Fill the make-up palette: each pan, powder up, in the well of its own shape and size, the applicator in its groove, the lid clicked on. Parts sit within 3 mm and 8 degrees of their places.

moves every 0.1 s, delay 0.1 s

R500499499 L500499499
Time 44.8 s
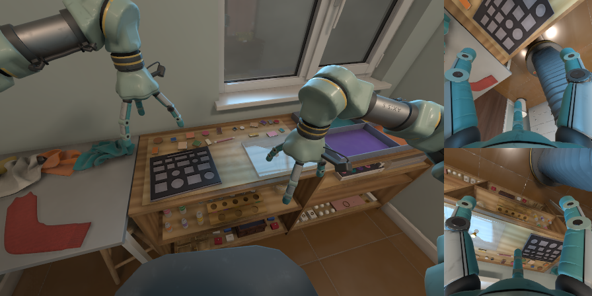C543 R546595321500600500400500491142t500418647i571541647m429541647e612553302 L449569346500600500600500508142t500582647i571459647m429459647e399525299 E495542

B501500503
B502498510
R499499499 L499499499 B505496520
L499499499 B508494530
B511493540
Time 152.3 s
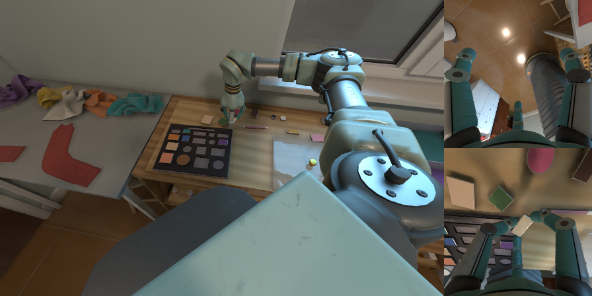C555 R506633378500600500578500437034t500491647i528517646m471516646e569563348 L336565240500600500520500598142t500582647i571459647m429459647e365529180 E466554

R483500476500547500500t500501499i499499501m502501501
R484506478500547500500t500501498m503501501
R486510481500546500500i498498501m505500501
R491512486500545500500t500502498i495497500m507499500
R494512491500542500500i493497498m508497498
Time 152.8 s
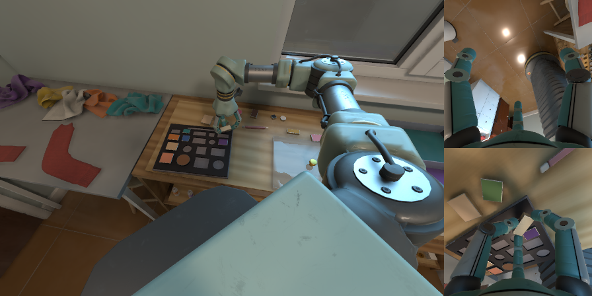C555 R500636370500600500525500403034t500492646i530516648m472517648e567568348 L336565240500600500520500598142t500582647i571459647m429459647e365529180 E466554

R498510495500535500500t500501500i491498496m508496496
R499507497500526500500
R501504499500516500500
hold
hold
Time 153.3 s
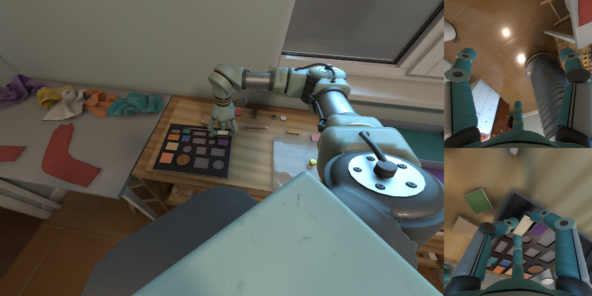C555 R499639368500600500490500400031t500492646i528515646m473515646e566571347 L336565240500600500520500598142t500582647i571459647m429459647e365529180 E466554

hold
hold
hold
hold
R502499499
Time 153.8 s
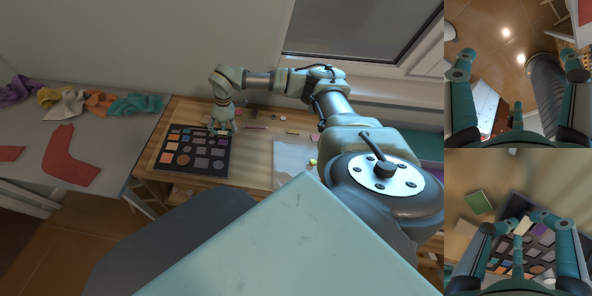C555 R499639369500600500489500401030t500492646i527515646m473515646e566572347 L336565240500600500520500598142t500582647i571459647m429459647e365529180 E466554

hold
hold
hold
R502500500500500501500t500500501i501502502m499502501
R502501500499501501500t500499502m499503502
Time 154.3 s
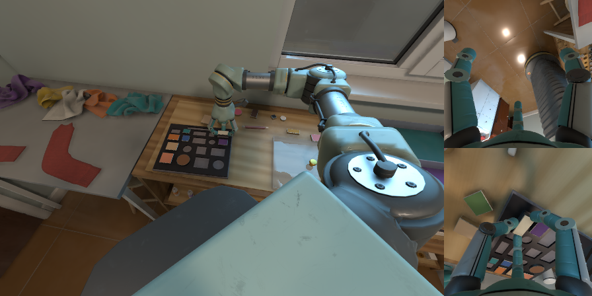C555 R499639369500600500489500401033t500492646i529516646m472515646e566572347 L336565240500600500520500598142t500582647i571459647m429459647e365529180 E466554

R502502500i499503503m500504502
R501503499i496501501m503503501
R501504499t500501499i494499499m505500499
R501504499i493496497m507497498
R501503499
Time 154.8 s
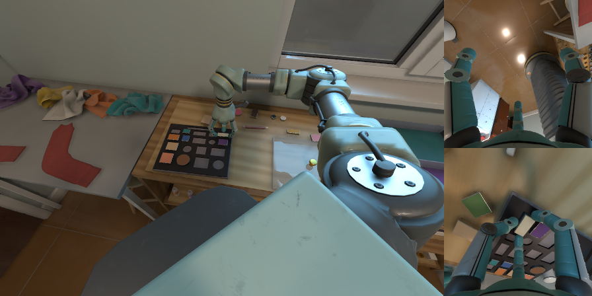C555 R499641369500600499488499401035t500492647i529517648m470519648e566573347 L336565240500600500520500598142t500582647i571459647m429459647e365529180 E466554

R501502499i499498498m502496498
Ri498499497m504495497
R501501500i497500497m505495497
Rt500499500i496501497m507497497
Ri494501498m508499497
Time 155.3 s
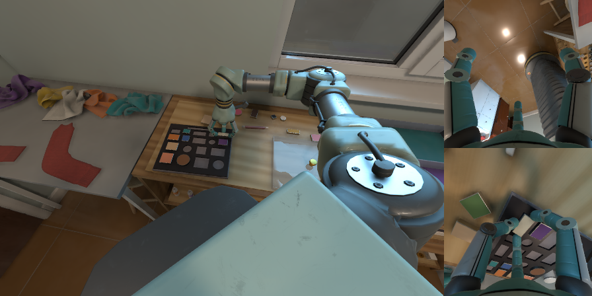C555 R499641369500600499488499401032t500493646i529516645m471514646e566573347 L336565240500600500520500598142t500582647i571459647m429459647e365529180 E466554

Rt500497501i493501500m509502499
hold
Rt500490500i505503500m491504500
Rt500488499i508503498m487504499
Rt500489497i509503496m488502497
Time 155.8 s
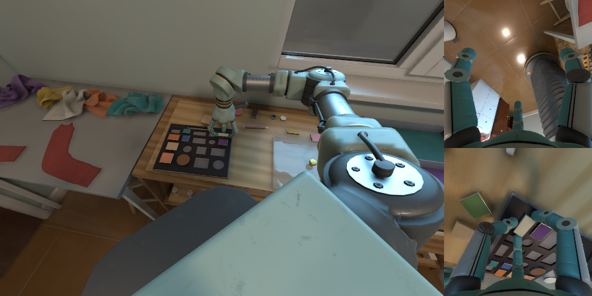C555 R499641369500600499488499401043t500486645i532519645m466517646e566573347 L336565240500600500520500598142t500582647i571459647m429459647e365529180 E466554

Rt500490499i504501499m495500499
Rt500499501i499500501m503499501
Rt500505503i496499503m506500502
Rt500509502m506501502
Rt500511502
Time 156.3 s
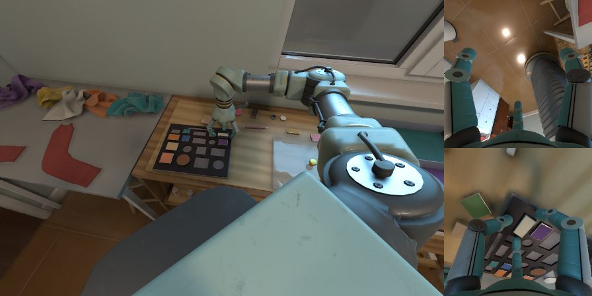C555 R499641369500600499488499401047t500484646i534519646m465518646e566573347 L336565240500600500520500598142t500582647i571459647m429459647e365529180 E466554

Rt500511501m502500500
Rt500511500
Rt500506499
Rt500497499
Rt500489498
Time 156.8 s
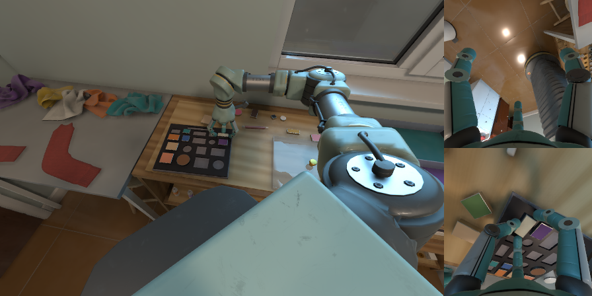C555 R499641369500600499488499401037t500496646i533519646m467518646e566573347 L336565240500600500520500598142t500582647i571459647m429459647e365529180 E466554

Rt500490498
Rt500488498i499500500
R501499499t500496501
R501497499t500500502i499501501m500500501
Rm501500501
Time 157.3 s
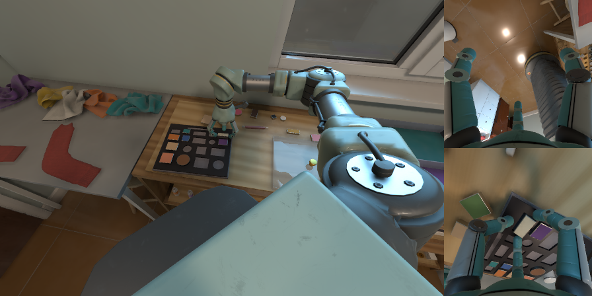C555 R499641369500600499488499401045t500484646i532518646m467518646e566573347 L336565240500600500520500598142t500582647i571459647m429459647e365529180 E466554

Rt500503501i500502501
Ri501500500
Rm500501500
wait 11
Rt500505500i495497500m505497500
hold
hold
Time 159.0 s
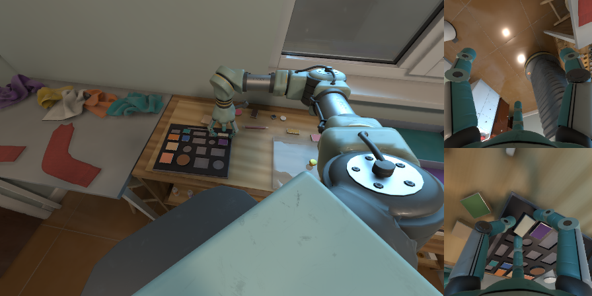C555 R499641368500600499488499401039t500489647i531518647m469518647e566573347 L336565240500600500520500598142t500582647i571459647m429459647e365529180 E466554

Rt500502500i497498500m503498499
Ri495498499m505498499
Ri493497499m507497498
Ri492497498m508498498
Ri491497498m509498497
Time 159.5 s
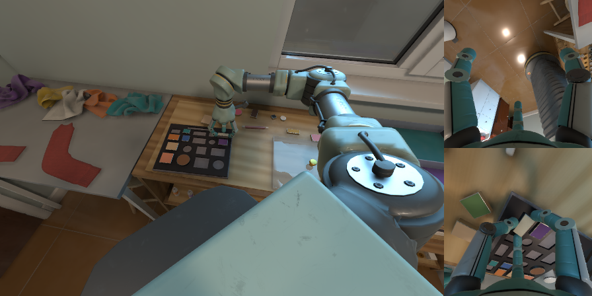C555 R499641368500600499488499401034t500492647i529516647m471516647e566573347 L336565240500600500520500598142t500582647i571459647m429459647e365529180 E466554

Ri490497497m511499497
Rm512499497
hold
hold
R501499501502500501500
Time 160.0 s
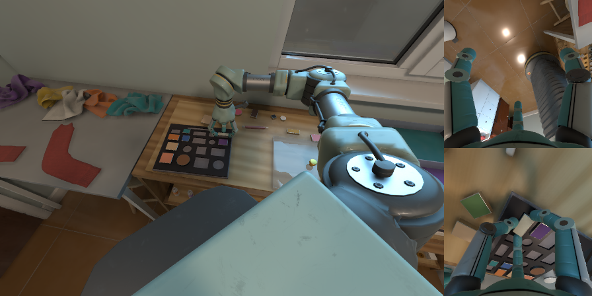C555 R499641368500600499488499401033t500492647i529515647m472516646e566573347 L336565240500600500520500598142t500582647i571459647m429459647e365529180 E466554

R501499502504500502500
R501499502504500502500
hold
R501500500
hold
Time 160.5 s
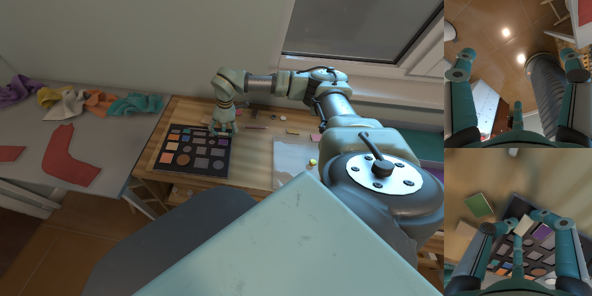C555 R499641369498600503488502401033t500492647i529515647m472516646e568573346 L336565240500600500520500598142t500582647i571459647m429459647e365529180 E466554

hold
R501501500i498501500m501500500
Ri497502500
Ri496503500m502501501
Ri495503500m504501500
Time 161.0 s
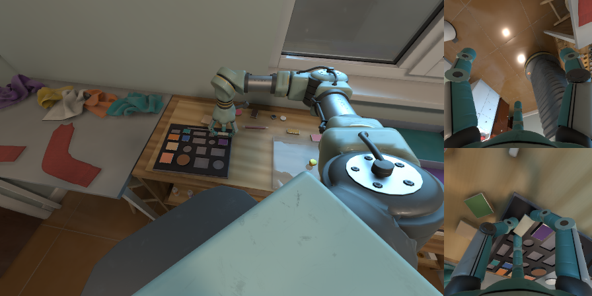C555 R499641370498600503488502401034t500492647i529516646m470516647e568573347 L336565240500600500520500598142t500582647i571459647m429459647e365529180 E466554

Ri494503500m507500500
Rm509499498
Ri494502500m511498497
Rt500495500i500505500m505501498
Ri503507500m503502499
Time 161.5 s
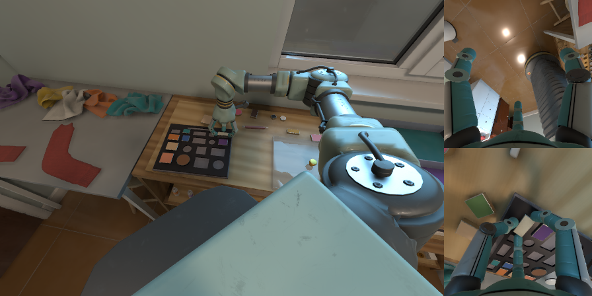C555 R499641370498600503488503401034t500492647i529517647m471517647e567573347 L336565240500600500520500598142t500582647i571459647m429459647e365529180 E466554

Ri505508499m500503499
Rt500498500i506507499m498502500
Ri506505500m495501501
Ri506500501m494499502
Ri504496503m496498502
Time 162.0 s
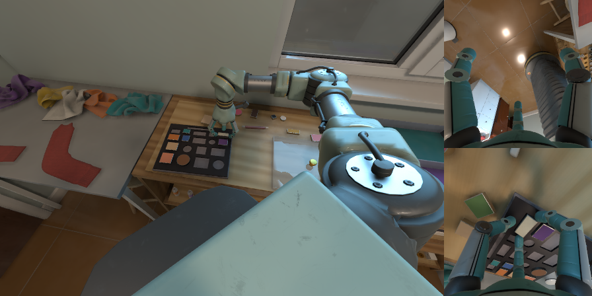C555 R499641369498600503488502401045t500487647i534524645m469520647e568573346 L336565240500600500520500598142t500582647i571459647m429459647e365529180 E466554

Ri501491503m497497501
Ri496488503m499497501
Ri494486501m501499500
Ri490487499m502501499
R501503501501500501500i489491497
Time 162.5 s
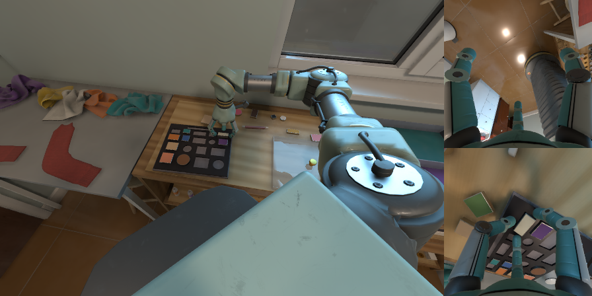C555 R499641369498600502488502401042t500487647i532514649m466517649e567573347 L336565240500600500520500598142t500582647i571459647m429459647e365529180 E466554

Ri492500496m502501499
Ri498511497m501501500
Ri501518496
Ri502519497
Ri505517498
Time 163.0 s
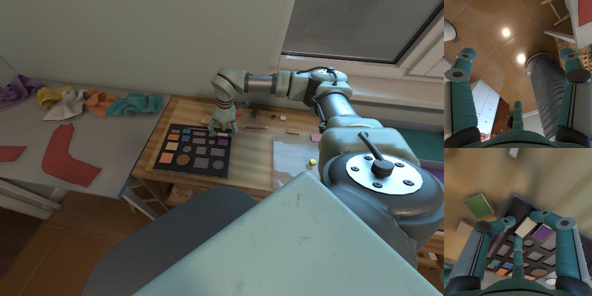C555 R499641370498600503488502401040t500487647i529519645m468519647e568573346 L336565240500600500520500598142t500582647i571459647m429459647e365529180 E466554

Ri507508501m499499501
R501499499i505495504
R501497499i500488503m497499501
Ri497486502m496500502
Ri494480500m498500500
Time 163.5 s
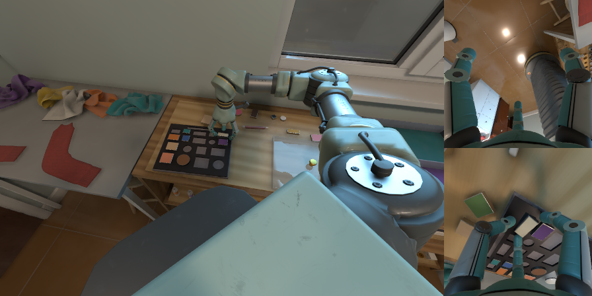C555 R499641369497600503488503401046t500487647i534525646m468517648e568573347 L336565240500600500520500598142t500582647i571459647m429459647e365529180 E466554

Ri496489500m500501499
Ri499499500m502502498
Ri501506500m501501498
Ri502508500m501500499
Ri501504500
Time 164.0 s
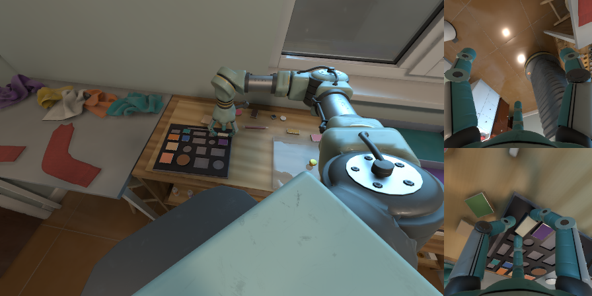C555 R499641369497600503488503401041t500487647i531517647m468519647e568573346 L336565240500600500520500598142t500582647i571459647m429459647e365529180 E466554

Ri501501500m499500500
hold
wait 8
Rt500505500i495497500m505498500
hold
Rm504498500
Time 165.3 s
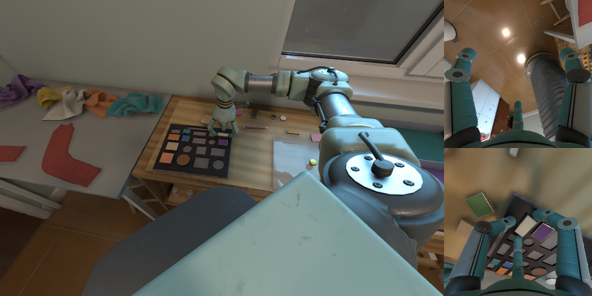C555 R499641369497600503488503401039t500489647i530518647m469518647e568573346 L336565240500600500520500598142t500582647i571459647m429459647e365529180 E466554

Ri497498500m503498500
Ri495498499m505497499
Ri493498499m507496499
Ri492498498m508496498
Ri491499498m509497498
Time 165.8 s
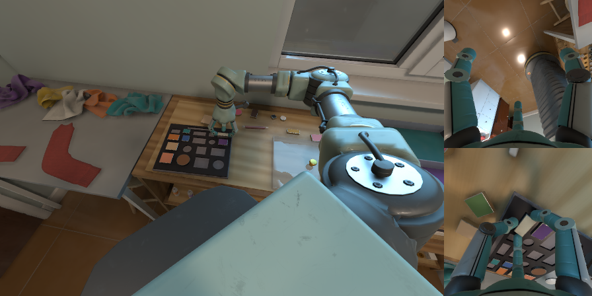C555 R499641369497600503488503401034t500492647i529516647m471516647e568573346 L336565240500600500520500598142t500582647i571459647m429459647e365529180 E466554

Ri490499497m510498498
hold
hold
R501499501501498500500
R502500503502497500500
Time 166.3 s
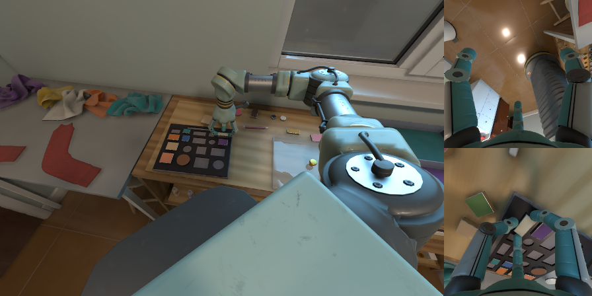C555 R499641369497600503488503401033t500492647i528515647m471516647e568573346 L336565240500600500520500598142t500582647i571459647m429459647e365529180 E466554

hold
hold
hold
hold
R501501500500500500500
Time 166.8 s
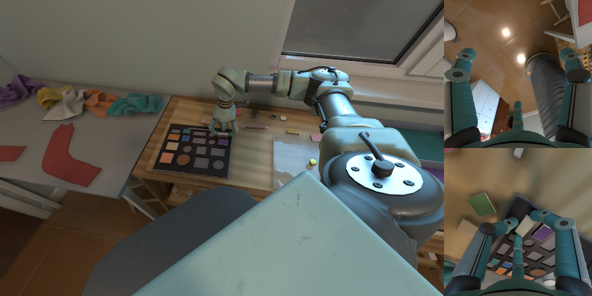C555 R499641370497600504491504401033t500492647i529515647m471516647e568573347 L336565240500600500520500598142t500582647i571459647m429459647e365529180 E466554

hold
Ri499501500m501500499
Ri498501500
Ri497501500m503499498
Ri495501500m505498498
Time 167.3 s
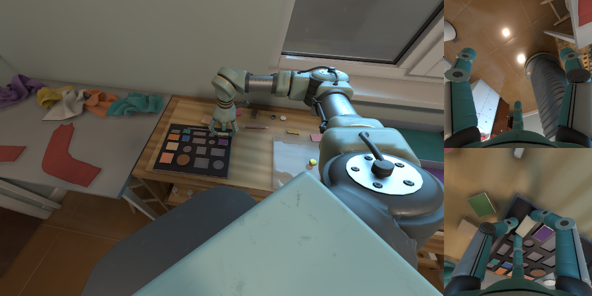C555 R499641370497600504491504401035t500492647i529516647m470517647e568573347 L336565240500600500520500598142t500582647i571459647m429459647e365529180 E466554

Ri494501500m506497498
Ri493500499m508498498
Ri492499499m509498499
Rm511499499
Ri491498498m512499499
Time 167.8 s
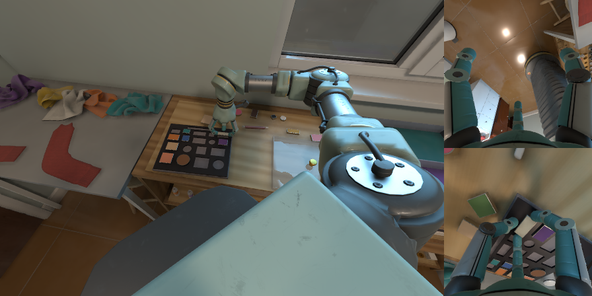C555 R499641370498600504491504401034t500492647i529517647m471515646e568573346 L336565240500600500520500598142t500582647i571459647m429459647e365529180 E466554

R500499499i490498498m513500499
R501498500i489497497m513500498
R501498500500501500500m514500497
R501499500i487496496m514500495
R501500500
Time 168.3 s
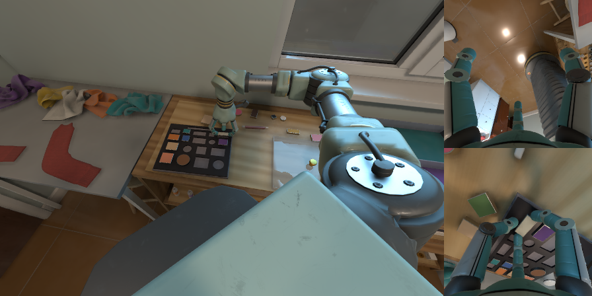C555 R499640370497600504490504401033t500492647i529517647m472516648e568573347 L336565240500600500520500598142t500582647i571459647m429459647e365529180 E466554

R501502500
R501502500
R501502500
Ri498500500m500499500
Rm500498500
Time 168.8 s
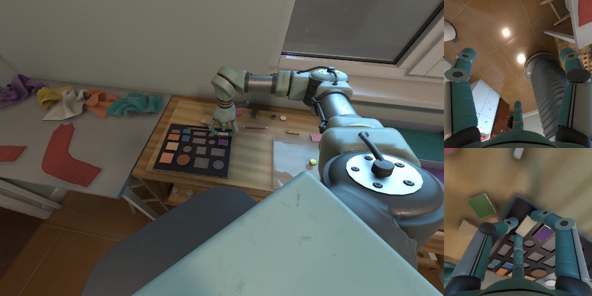C555 R499641371498600504490504401033t500492647i529516647m472517647e568573347 L336565240500600500520500598142t500582647i571459647m429459647e365529180 E466554

Ri496499499m501497499
Rm503498499
Ri495498499m505499498
Ri494498500m507500498
Ri493497500m509500498
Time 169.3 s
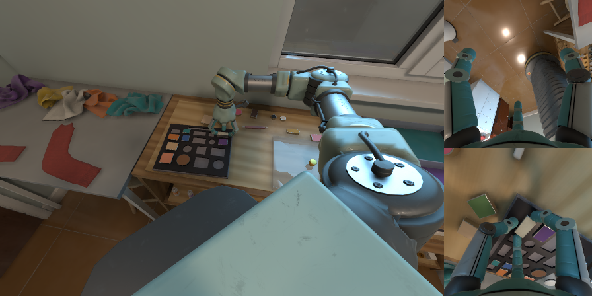C555 R499641371498600504490504401034t500492647i529516646m470515646e568573347 L336565240500600500520500598142t500582647i571459647m429459647e365529180 E466554

Rm511501498
Ri492497500m512501498
Ri491497500m513501499
Ri490496499m513499498
Rt500495500i497500500m506502499
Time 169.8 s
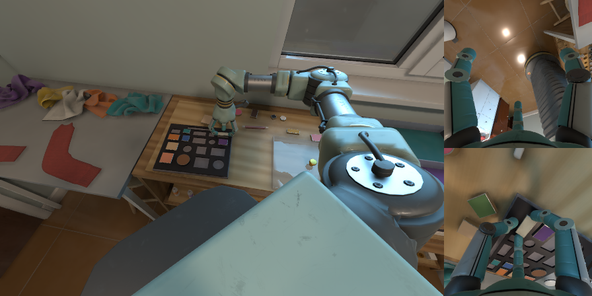C555 R499641371498600504490504401034t500492647i529516648m472518647e567573347 L336565240500600500520500598142t500582647i571459647m429459647e365529180 E466554

Ri500502499m502503497
Ri503504498m499504496
Ri505505498m496503496
Ri507506499m495501498
Ri508505501m493499501
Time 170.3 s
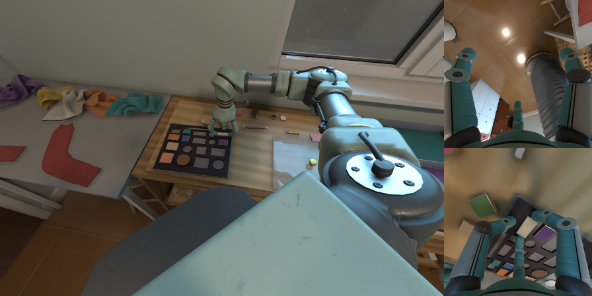C555 R499641371498600504490504401042t500487647i531519645m470521644e567573347 L336565240500600500520500598142t500582647i571459647m429459647e365529180 E466554

Ri508503503m498498502
Ri503498503m501498502
Ri498495503
Ri495492503m503499501
Ri494491503
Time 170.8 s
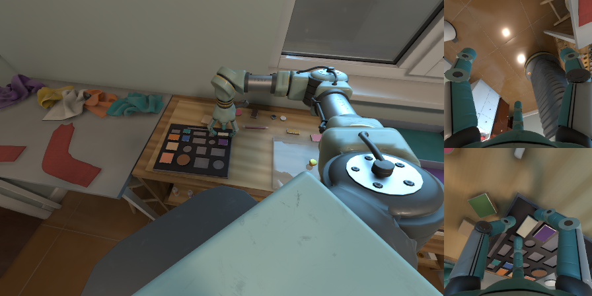C555 R499641371498600504490504401044t500487647i533519647m467519646e568573347 L336565240500600500520500598142t500582647i571459647m429459647e365529180 E466554

Ri494491502
Ri495492500
Ri497494497
Ri502499497
R500502500i508505497
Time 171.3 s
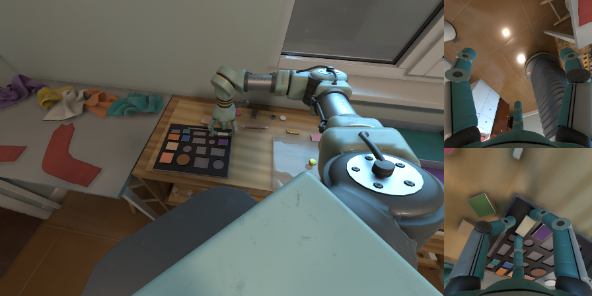C555 R499641371498600504490503401039t500487647i529513648m469519646e567573347 L336565241500600500520500598142t500582647i571459647m429459647e365529181 E466554

R500499500i507507497
R501498499i508510498
Ri506511500
Ri500502502
Ri497497502m499500500
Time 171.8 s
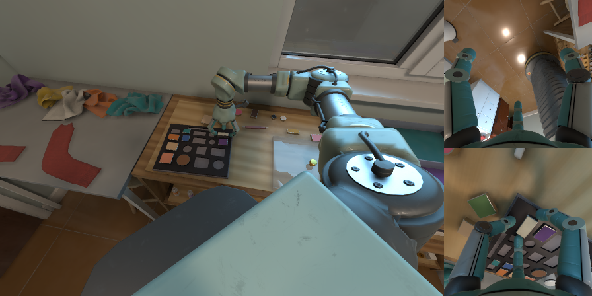C555 R499641370498600504490504401047t500487647i537525645m469519646e568573346 L336565240500600500520500598142t500582647i571459647m429459647e365529180 E466554

Ri495494501
hold
Ri496496500
Ri496496500
Ri497496500
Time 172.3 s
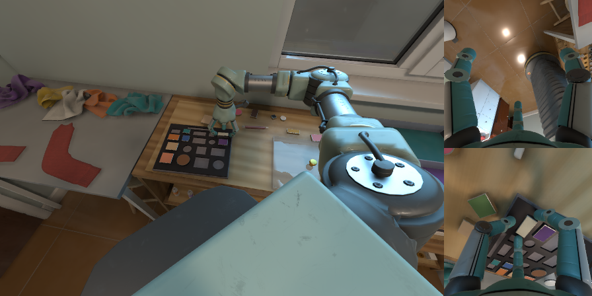C555 R499641370498600504490504401043t500487647i533519646m468519646e568573346 L336565240500600500520500598142t500582647i571459647m429459647e365529180 E466554

Ri500499500
Ri502502500
hold
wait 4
R501496500498500499500
R501492500496500498500
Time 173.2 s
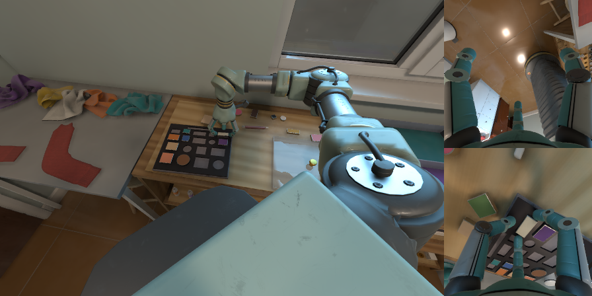C555 R499641370498600504490504401043t500487647i532518646m468519646e568573346 L336565240500600500520500598142t500582647i571459647m429459647e365529180 E466554

R500490500496501498500
R500491500497502498500
R501494499
hold
hold
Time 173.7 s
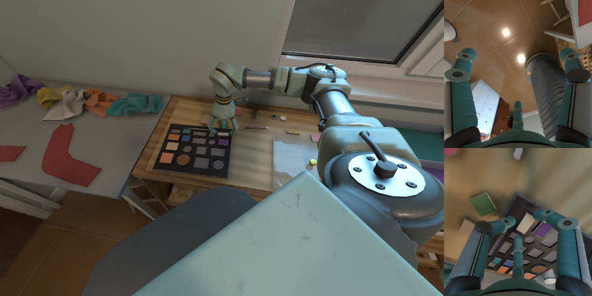C555 R499638370500600500488500401043t500487647i533519646m468519646e566571347 L336565240500600500520500598142t500582647i571459647m429459647e365529180 E466554

hold
hold
R500499495t500493500i493496500m507496500
R499499489i490494500m510494500
R499499484i490494500m510494500
R499499483t500498500i490494500m510494500
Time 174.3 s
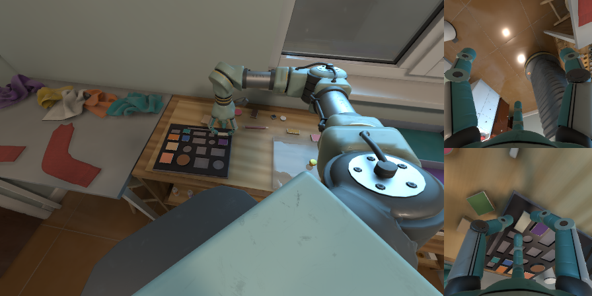C555 R499638368500600500488500401035t500480647i525514647m476514647e566571347 L336565240500600500520500598142t500582647i571459647m429459647e365529180 E466554

R499500487t500504498i496498498m503498498
R500501493t500513494i486492493m513492493
R500502497t500501500i498499500m502499500
Rt500505498i489494496m511494496
R501501501t500492504i504503504m496503504
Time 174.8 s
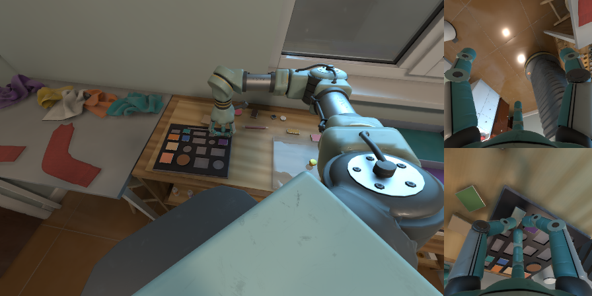C555 R499639365500600500488500401016t500486644i515508644m485509644e567572347 L336565240500600500520500598142t500582647i571459647m429459647e365529180 E466554

Rt500494502i503502502m497501502
R502499502i505503503
R501499502m497501502
R501500502i502501501
R501500502500500501500i502501501m498501502
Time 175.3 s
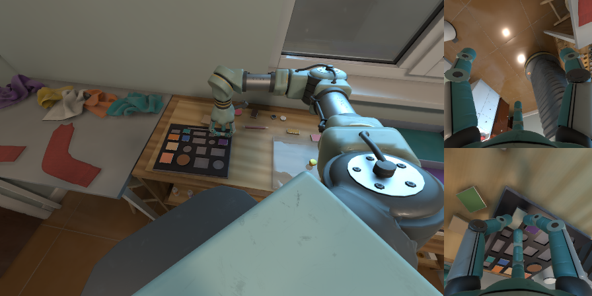C555 R499639366500600500488500401023t500480646i517510646m483510646e566572347 L336565240500600500520500598142t500582647i571459647m429459647e365529180 E466554

R501501500
R501501499
R501501498i500499500m501500499
R501501498
hold
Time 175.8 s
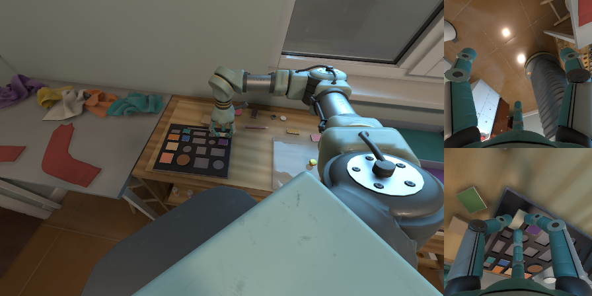C555 R499640366500600500488500401024t500480646i518510647m483510647e567572347 L336565240500600500520500598142t500582647i571459647m429459647e365529180 E466554

hold
R501497499i500501500
R501494499
R501493499
hold
hold
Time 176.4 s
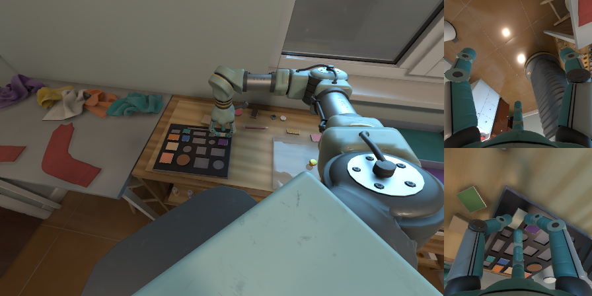C555 R499638365500600500488500401024t500480646i518510646m483510646e567572347 L336565240500600500520500598142t500582647i571459647m429459647e365529180 E466554

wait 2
R500496499
R502493500
R507488502500502500500
R516486506500505500500
R529486512500509500500
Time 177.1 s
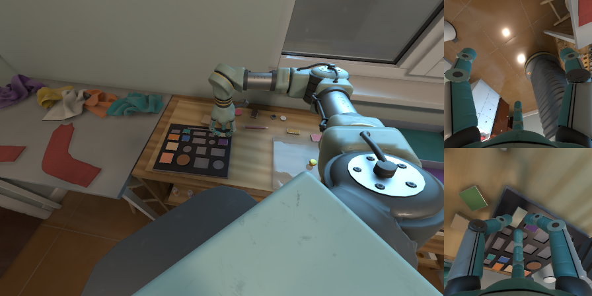C555 R500636366500600500487500401024t500480646i518510646m483510646e568570347 L336565240500600500520500598142t500582647i571459647m429459647e365529180 E466554

R541488519500512500500
R554492525500514500500
R563495529500514500500
R568498531500515500500
R570500532500515500500
